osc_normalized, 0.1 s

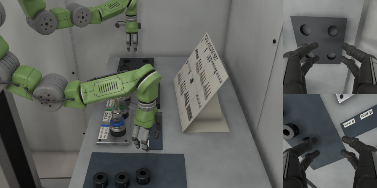R 544 -225 98, 0 1 -100, 50 87 1, 54, tips 18 -35 147, 18 35 147, -18 34 147, -18 -34 147. L 483 522 119, -1 0 -100, 6 100 0, 51, tips 18 34 147, 18 -34 147, -18 -34 147, -18 34 146. Base. Camera 532 -1003 812, 0 83 -55, 100 -1 -3

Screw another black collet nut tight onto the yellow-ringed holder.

[-0.032, -0.141, -0.059, -0.004, 0.012, 0.125, 0.16, 0.000, 0.000, 0.000, 0.000, 0.000, 0.000, 0.000, 0.000, 0.000, 0.000, 0.000, 0.000, 0.000, 0.000, 0.000, 0.000, 0.000, 0.000, 0.18, 0.000, 0.000, 0.000, 0.000, 0.000, 0.000, 0.000, 0.000, 0.000, 0.000, 0.000, 0.000, 0.000, 0.000, 0.000]
